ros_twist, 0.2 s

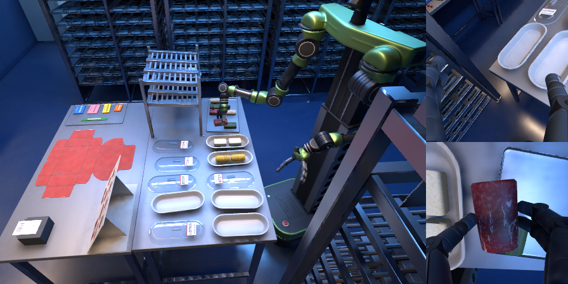R 482 -440 109, 14 -3 -99, -13 -99 2, 51, tips 0 -34 145, 12 34 147, -12 34 147. L 379 249 264, 73 46 -51, 32 -88 -35, 126, tips 0 75 145, 12 -74 147, -12 -74 147. Base. Camera 1030 895 1289, -25 -68 -69, -94 34 0

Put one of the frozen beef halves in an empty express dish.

right_twist: {linear: {x: 0.002, y: 0.001, z: -0.001}, angular: {x: 0.00, y: 0.00, z: 0.00}}
right_gripper: {position: 0.036}
right_thumb: {thumb_x: 0.000, thumb_y: 0.000, thumb_z: 0.000}
right_index: {index_x: 0.000, index_y: 0.000, index_z: 0.000}
right_middle: {middle_x: 0.000, middle_y: 0.000, middle_z: 0.000}
left_twist: {linear: {x: 0.000, y: 0.002, z: -0.001}, angular: {x: 0.00, y: 0.00, z: 0.00}}
left_gripper: {position: 0.126}
left_thumb: {thumb_x: 0.000, thumb_y: 0.000, thumb_z: 0.000}
left_index: {index_x: 0.000, index_y: 0.000, index_z: 0.000}
left_middle: {middle_x: 0.000, middle_y: 0.000, middle_z: 0.000}
cmd_vel: {linear: {x: -0.043, y: -0.053}, angular: {z: 0.60}}
